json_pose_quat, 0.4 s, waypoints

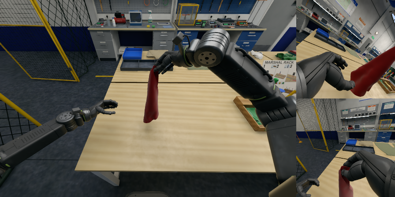R 518 -28 415, 0 70 -71, 100 0 0, 0, tips 12 38 102, 17 46 105, 3 47 104, -10 42 102, -23 44 92. L 494 173 208, 0 -98 -21, -100 0 0, 44, tips 12 -11 104, 17 -67 105, 3 -67 105, -11 -68 102, -23 -69 91. Base. Head 0 45. Camera 135 1 637, 71 0 -71, 0 -100 0
{"right": {"position": [0.518, -0.028, 0.415], "rotation": [0.269, -0.654, -0.654, -0.270], "gripper": 0.000, "thumb": [0.012, 0.038, 0.102], "index": [0.017, 0.046, 0.105], "middle": [0.003, 0.047, 0.104], "ring": [-0.010, 0.042, 0.102], "little": [-0.023, 0.044, 0.092]}, "left": {"position": [0.494, 0.173, 0.208], "rotation": [0.445, 0.549, -0.551, 0.444], "gripper": 0.044, "thumb": [0.012, -0.011, 0.104], "index": [0.017, -0.067, 0.105], "middle": [0.003, -0.067, 0.105], "ring": [-0.011, -0.068, 0.102], "little": [-0.023, -0.069, 0.091]}, "base": [0.000, 0.000, 0.000], "head": [-0.001, 0.786]}

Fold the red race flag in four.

{"right": {"thumb": [0.014, 0.043, 0.100], "index": [0.018, 0.042, 0.104], "middle": [0.003, 0.045, 0.103], "ring": [-0.010, 0.043, 0.102], "little": [-0.023, 0.045, 0.092]}}
